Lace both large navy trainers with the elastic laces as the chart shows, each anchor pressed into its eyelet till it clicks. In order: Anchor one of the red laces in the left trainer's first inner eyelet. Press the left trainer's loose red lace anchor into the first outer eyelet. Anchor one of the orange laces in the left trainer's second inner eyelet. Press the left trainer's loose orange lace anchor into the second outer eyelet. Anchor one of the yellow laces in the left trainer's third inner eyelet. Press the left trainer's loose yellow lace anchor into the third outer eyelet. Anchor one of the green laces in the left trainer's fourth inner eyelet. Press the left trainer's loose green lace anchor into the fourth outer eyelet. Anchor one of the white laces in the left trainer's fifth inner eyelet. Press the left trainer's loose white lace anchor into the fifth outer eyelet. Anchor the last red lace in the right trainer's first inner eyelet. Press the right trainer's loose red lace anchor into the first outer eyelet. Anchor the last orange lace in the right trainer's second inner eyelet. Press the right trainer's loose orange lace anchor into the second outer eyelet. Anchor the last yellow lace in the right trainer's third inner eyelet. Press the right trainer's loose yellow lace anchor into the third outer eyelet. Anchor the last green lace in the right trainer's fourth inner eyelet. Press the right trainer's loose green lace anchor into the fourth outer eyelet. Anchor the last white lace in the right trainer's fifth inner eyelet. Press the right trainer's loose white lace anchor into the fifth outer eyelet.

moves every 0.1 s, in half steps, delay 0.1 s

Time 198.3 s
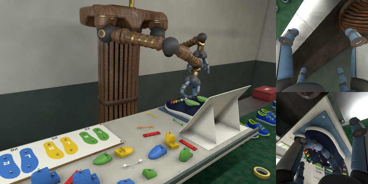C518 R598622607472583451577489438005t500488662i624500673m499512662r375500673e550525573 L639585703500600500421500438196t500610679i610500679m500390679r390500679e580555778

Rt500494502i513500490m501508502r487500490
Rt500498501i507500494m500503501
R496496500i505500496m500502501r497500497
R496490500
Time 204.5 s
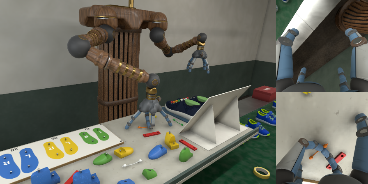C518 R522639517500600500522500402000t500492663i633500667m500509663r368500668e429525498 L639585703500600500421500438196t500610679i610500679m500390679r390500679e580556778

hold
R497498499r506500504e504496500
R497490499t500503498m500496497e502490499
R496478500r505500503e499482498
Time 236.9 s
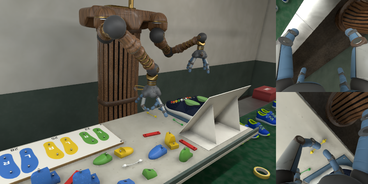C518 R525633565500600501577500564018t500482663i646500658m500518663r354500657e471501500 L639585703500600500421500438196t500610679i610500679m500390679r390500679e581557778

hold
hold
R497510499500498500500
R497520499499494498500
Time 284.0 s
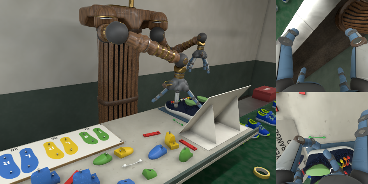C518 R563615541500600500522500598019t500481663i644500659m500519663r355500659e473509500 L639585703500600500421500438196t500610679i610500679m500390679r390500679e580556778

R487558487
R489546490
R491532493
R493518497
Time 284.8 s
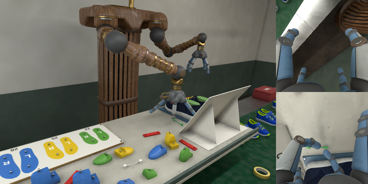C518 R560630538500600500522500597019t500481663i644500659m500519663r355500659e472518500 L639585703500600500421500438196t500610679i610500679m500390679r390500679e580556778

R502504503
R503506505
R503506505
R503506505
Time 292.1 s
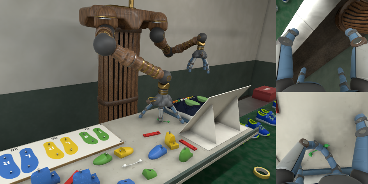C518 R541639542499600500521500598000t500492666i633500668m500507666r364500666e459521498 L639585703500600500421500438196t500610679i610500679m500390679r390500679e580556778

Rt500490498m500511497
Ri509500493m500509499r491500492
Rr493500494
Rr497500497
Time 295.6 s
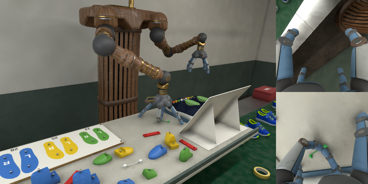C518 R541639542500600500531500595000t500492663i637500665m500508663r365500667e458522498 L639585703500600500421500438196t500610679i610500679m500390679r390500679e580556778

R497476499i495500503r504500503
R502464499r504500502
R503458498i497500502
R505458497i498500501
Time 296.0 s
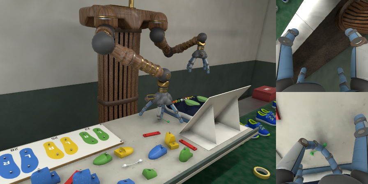C518 R541635542500600500531500595000t500492663i631500669m500508663r369500669e458519497 L639585703500600500421500438196t500610679i610500679m500390679r390500679e580556778

R504468500r499500500e507478500
hold
R500496500i501500499r499500499
hold
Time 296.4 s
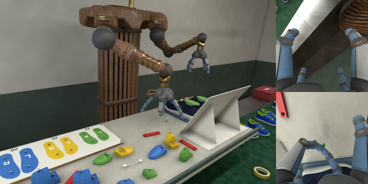C518 R542628541500600500531500595000t500492663i629500670m500508663r370500670e458515497 L639585703500600500421500438196t500610679i610500679m500390679r390500679e581557778

Rr499500499
hold
Ri501500500
R500490500
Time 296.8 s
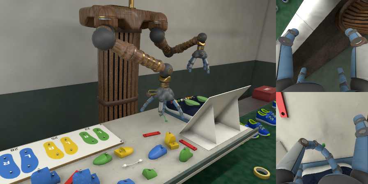C518 R542628541499600500531500595000t500492663i630500669m500508663r369500669e458515497 L639585703500600500421500438196t500610679i610500679m500390679r390500679e581557778

R503478501
R514456508500502496500
R529438520499502491500e510466501
R542426535499504487500
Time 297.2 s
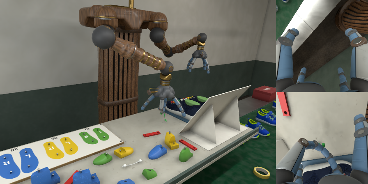C518 R544623542501600500531500595000t500492663i631500669m500508663r369500669e458512497 L639585703500600500421500438196t500610679i610500679m500390679r390500679e581557778

R556422550499506482500
R563422558498506478500
R565422561497504476500e535478507
R564426560497506476500e544476511
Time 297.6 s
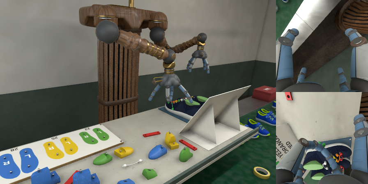C518 R555609550511599499534497594000t500492663i631500669m500508663r369500669e463506498 L639585703500600500421500438196t500610679i610500679m500390679r390500679e580556778

R564428564500506477500r499500500e547482512
R568442566500506477500e555492514
R573464571499506475500e567510518
R578484575501506474500e578528525
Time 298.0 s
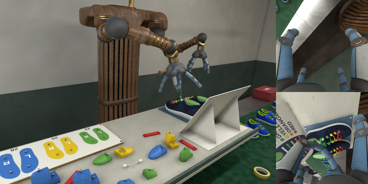C518 R570593563528596496538493592000t500492663i631500669m500508663r368500669e474502501 L639585703500600500421500438196t500610679i610500679m500390679r390500679e580556778

R581498580502508476500r499500499e585538528
R582508579502508476500e590546537
R582512574500506477500
R580516564498500480500r501500500
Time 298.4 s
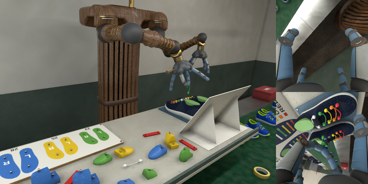C518 R592590582546589494541485590000t500492663i631500669m500508663r368500668e493508508 L639585703500600500421500438196t500610679i610500679m500390679r390500679e580556778

R578516549496494489500e572524543
R566520528499488505500
R551522511503484524500
R531524500509486534500
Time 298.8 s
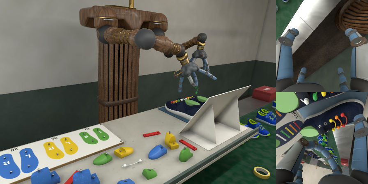C518 R607594592552585493538483591000t500492663i631500669m500508663r369500668e509514517 L639585703500600500421500438196t500610679i610500679m500390679r390500679e581557778

R513528499514490538500
R498532497513494529500
R487534494e506522506
R476532491499502498500e487512489
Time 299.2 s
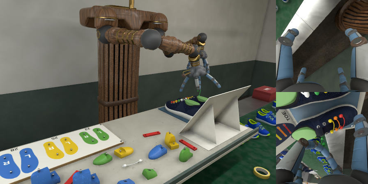C518 R613601593527596505534486593000t500492663i631500669m500508663r369500668e515515522 L639585703500600500421500438196t500610679i610500679m500390679r390500679e581557778

R468524489494502487500
R464516487492504479500
R465506484490504471500
R463506485489504469500
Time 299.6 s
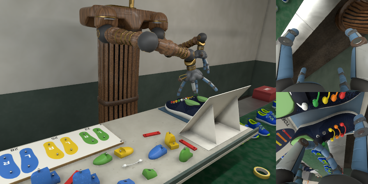C518 R608607591534594502534486593000t500492663i631500669m500508663r369500668e510517518 L639585703500600500421500438196t500610679i610500679m500390679r390500679e580556778

R467506487490504471500
R474504492494504478500t500502499e476518487
R484502496496502486500
R491500496498502492500
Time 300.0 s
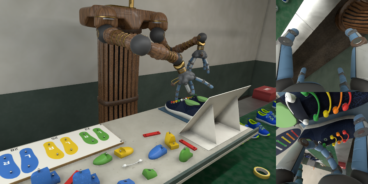C518 R602608588552585494534485593000t500492663i631500669m500508663r369500668e502521513 L639585703500600500421500438196t500610679i610500679m500390679r390500679e580556778

hold
hold
hold
R497500502
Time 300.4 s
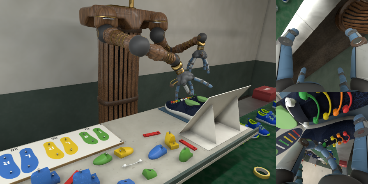C518 R601608587555583493535485593000t500492663i631500669m500508663r369500668e501522512 L639585703500600500421500438196t500610679i610500679m500390679r390500679e580556778

R497502502
R497504502
R497504502
R497504502
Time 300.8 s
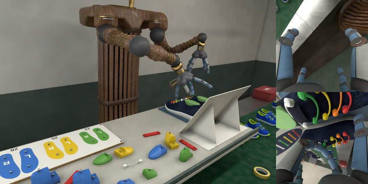C518 R601609587555583493535485593000t500492663i631500669m500508663r369500668e501523512 L639585703500600500421500438196t500610679i610500679m500390679r390500679e580556778

R496502500
R493502500
R488500500
R488502500
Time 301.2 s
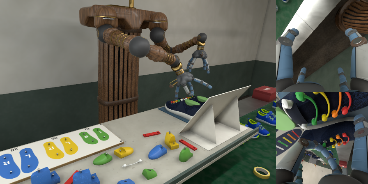C518 R601609587555583493535485593000t500492663i631500669m500508663r369500668e501524512 L639585703500600500421500438196t500610679i610500679m500390679r390500679e580556778

R488502500
R489502502
R491502501
R493502500
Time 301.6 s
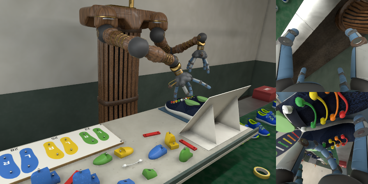C518 R599610587555583493534485593000t500492663i631500669m500508663r369500668e500524512 L639585703500600500421500438196t500610679i610500679m500390679r390500679e580556778

R493500500
R497498499m500497498
R503498501
hold
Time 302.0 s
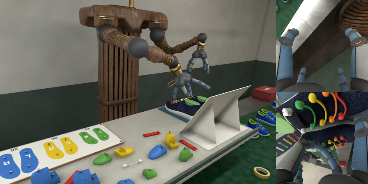C518 R598610587555583493535485593000t500492663i631500669m500508663r369500668e499525511 L639585703500600500421500438196t500610679i610500679m500390679r390500679e580556778

R498498501
hold
hold
R497500499
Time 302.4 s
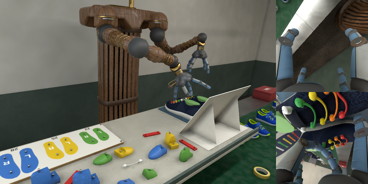C518 R599610587555583493535485593000t500492663i631500669m500508663r369500668e500525512 L639585703500600500421500438196t500610679i610500679m500390679r390500679e580556778

R500502500
R502506499
R502508499
R502510499
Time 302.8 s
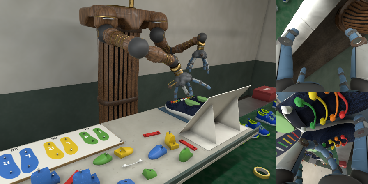C518 R599611587555583493535485593000t500492663i631500669m500508663r369500668e500525512 L639585703500600500421500438196t500610679i610500679m500390679r390500679e580556778

R502510499
R502512499
R503512501
hold
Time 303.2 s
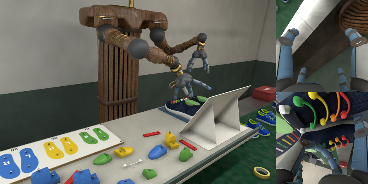C518 R600612587555583493535485593000t500492662i631500669m500508662r369500668e500526512 L639585703500600500421500438196t500610679i610500679m500390679r390500679e581556778

R498510501
hold
hold
R497498499
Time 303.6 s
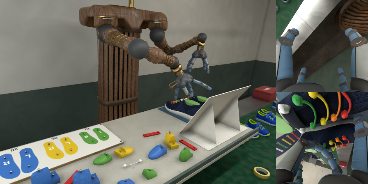C518 R600612587555583493535485593000t500493662i631500669m500509662r369500668e500526512 L639585703500600500421500438196t500610679i610500679m500390679r390500679e581556778

hold
R498500501
hold
hold
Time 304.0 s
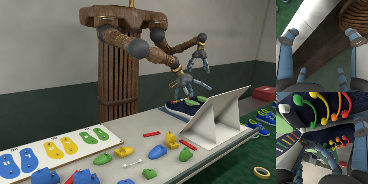C518 R600612587555583493535485593000t500492663i631500669m500508663r369500668e500526512 L639585703500600500421500438196t500610679i610500679m500390679r390500679e581556778

R496498500
hold
hold
hold
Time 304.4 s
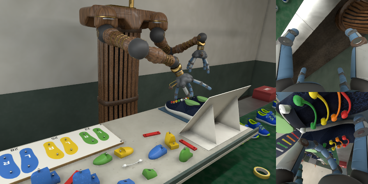C518 R600612587555583493535485593000t500492663i631500669m500509663r369500668e500526512 L639585703500600500421500438196t500610679i610500679m500390679r390500679e580556778

hold
R498504501t500500499i504500497m500499498r497500498
R498510501t500495499i510500493m500504499r491500494
Rt500492500i513500490m500507500r487500490
Rt500492502i511500491m500508502r489500492
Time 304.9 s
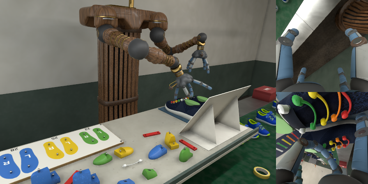C518 R600612587555583493535485593000t500491661i638500664m499509661r363500665e500526512 L639585703500600500421500438196t500610679i610500679m500390679r390500679e580556778

Rt500494502m501508503
Rt500498501
R495496503m501501501
R492490502
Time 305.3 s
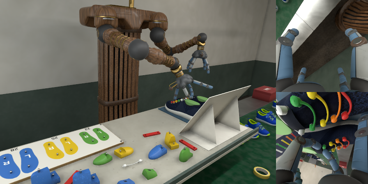C518 R600613587555583493535485593015t500483663i644500660m500517663r354500658e500527512 L639585703500600500421500438196t500610679i610500679m500390679r390500679e580556778

R487482501m500499500
R482476501502504499500
R483474503510520501500
R490478506518538506500
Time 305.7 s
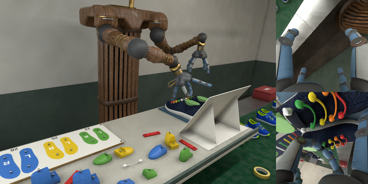C518 R598609587555583492537484591014t500483663i644500659m500517663r354500658e499526511 L639585703500600500421500438196t500610679i610500679m500390679r390500679e580556778

R502486511523554512500e533528524
R513492513525566515500e549530536
R519496516527570518500e555538544
R521498515527572518500e554536547
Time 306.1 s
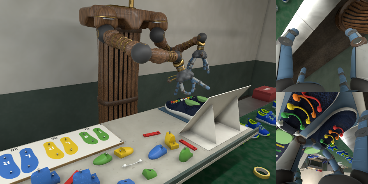C518 R599607589543590487573474563014t500483663i644500659m500517663r354500658e504531515 L639585703500600500421500438196t500610679i610500679m500390679r390500679e580556778

R519498512526572520500
R519496512523572519500
R519494512515574517500e553524552
R518496515509576515500e558512558
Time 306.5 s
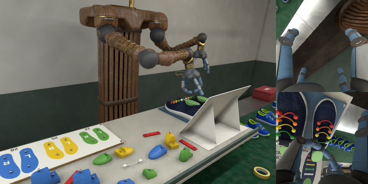C518 R603607592521597487597480509014t500483663i644500659m500517663r354500658e514540525 L639585703500600500421500438196t500610679i610500679m500390679r390500679e581556778

R519496516505576516500e562506563
R520498514500576516500e560502564
R519498512499576517500e559476560
R519498512498576515500e554462554
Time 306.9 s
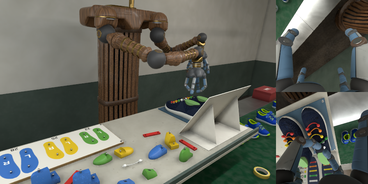C518 R607607595500599484588493452014t500483663i644500659m500517663r354500658e526542537 L639585703500600500421500438196t500610679i610500679m500390679r390500679e580556778

R518502510498564513500e544460546
R513510511501548509500e533482539
R510512508500528504500
R505514504500510500500
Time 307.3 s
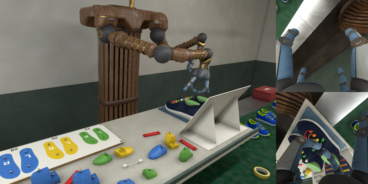C518 R611608597484598487559499419014t500483663i644500659m500517663r354500658e535535547 L639585703500600500421500438196t500610679i610500679m500390679r390500679e581556778

R501508502
hold
R496498500500500500500
hold
hold
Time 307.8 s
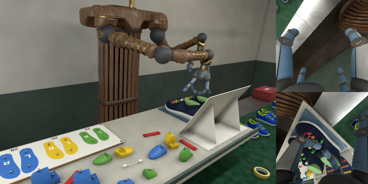C518 R612610598483598488557499418014t500483663i644500659m500517663r354500658e536536549 L639585703500600500421500438196t500610679i610500679m500390679r390500679e581556778

R497502502503500501500
R496508500505500501500
R496510500507500503500
R496510500505500504500
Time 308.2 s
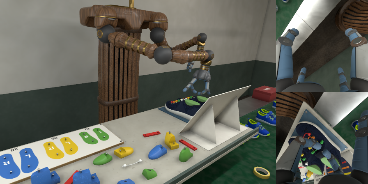C518 R612611598483598490557501418014t500483663i644500659m500517663r354500658e536537549 L639585703500600500421500438196t500610679i610500679m500390679r390500679e581556778

R496510500505500504500
R496510500505500504500
R495508503505500501500
R494508501504500502500
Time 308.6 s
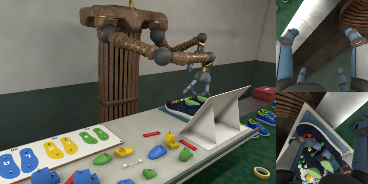C518 R611613598479598493557507418014t500483663i644500659m500517663r354500658e536539549 L639585703500600500421500438196t500610679i610500679m500390679r390500679e581556778

R495510499
R496510500503500501500
R496510500
R495508499
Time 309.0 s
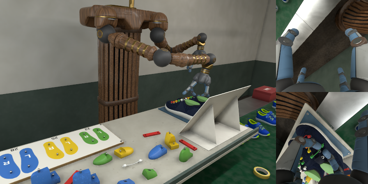C518 R611616598478597496557509418014t500483663i644500659m500516663r354500658e535541550 L639585703500600500421500438196t500610679i610500679m500390679r390500679e581556778

R495508499
R495506499
hold
R496500500
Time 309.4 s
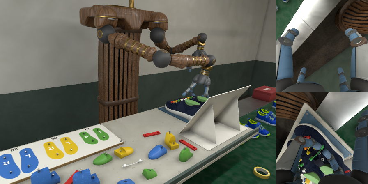C518 R610618598478597496557510418014t500483663i644500659m500516663r354500658e535542549 L639585703500600500421500438196t500610679i610500679m500390679r390500679e581556778

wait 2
Rt500502500m500498500
Rt500506500m500495500
hold
Rt500506500m500495500
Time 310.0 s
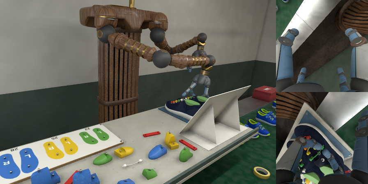C518 R610618598478597496557510418007t500487664i644500659m500514663r354500658e535543549 L639585703500600500421500438196t500610679i610500679m500390679r390500679e581556778

hold
Rt500502498i501500499m499496497
Rt500504495i498500502m499493493r504500503
Rt500505494i494500505m499490491r507500506
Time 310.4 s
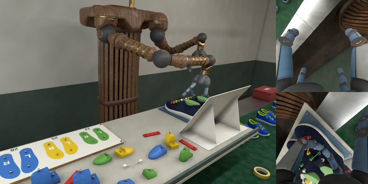C518 R610618598478597496557510418005t500489664i644500660m500513664r354500658e535543549 L639585703500600500421500438196t500610679i610500679m500390679r390500679e581556778

Ri491500507m500491493r508500506
Ri491500507r508500506
Ri494500504r508500506
Ri497500502r508500505
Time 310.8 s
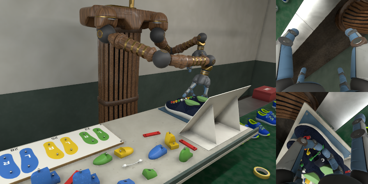C518 R610618598478597496557510418005t500488663i632500669m501513663r364500666e535543549 L639585703500600500421500438196t500610679i610500679m500390679r390500679e581556778

Rr508500505
Rr508500505
Ri502500499r508500505
Rr509500505
